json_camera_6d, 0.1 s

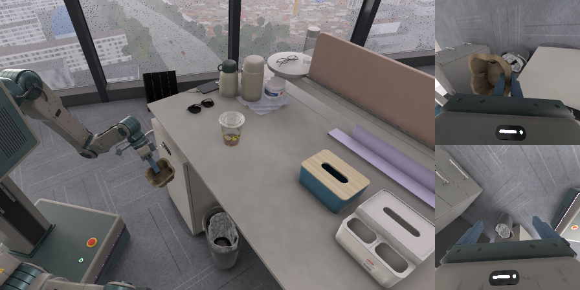R -170 450 718, 19 58 79, -98 8 18, 110. L -258 101 1119, 43 83 36, -33 -23 91, 11. Camera 1503, -1 -72 -69
{"right": {"position": [-0.170, 0.450, 0.718], "rotation": [-0.039, 0.808, -0.588, -0.980, 0.082, 0.179], "gripper": 0.110}, "left": {"position": [-0.258, 0.101, 1.119], "rotation": [-0.840, 0.513, -0.177, -0.333, -0.230, 0.915], "gripper": 0.011}}

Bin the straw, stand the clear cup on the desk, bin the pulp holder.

{"right": {"position": [-0.170, 0.450, 0.718], "rotation": [-0.039, 0.808, -0.588, -0.980, 0.083, 0.179], "gripper": 0.110}, "left": {"position": [-0.246, 0.165, 1.157], "rotation": [-0.837, 0.547, 0.007, -0.247, -0.390, 0.887], "gripper": 0.000}}
